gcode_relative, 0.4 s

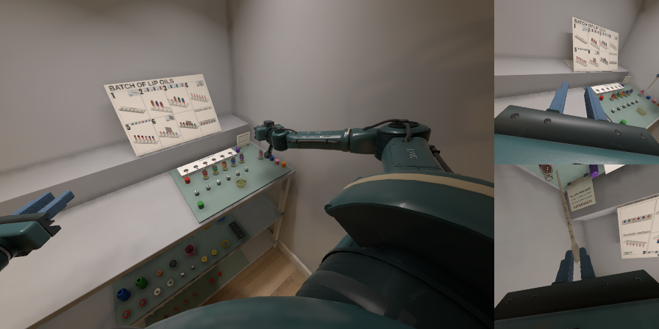R 610 -524 211, 90 -37 -22, 38 93 0, 13. L 562 141 245, 86 -50 -14, -50 -86 0, 32. Base. Head -37 38. Camera 98 -53 536, 63 -48 -61, -61 -79 0

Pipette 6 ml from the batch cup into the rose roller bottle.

T1 G91 G1 X13.8 Y-24.3 Z-2.7 A0.0 B0.0 C0.0 S12.7
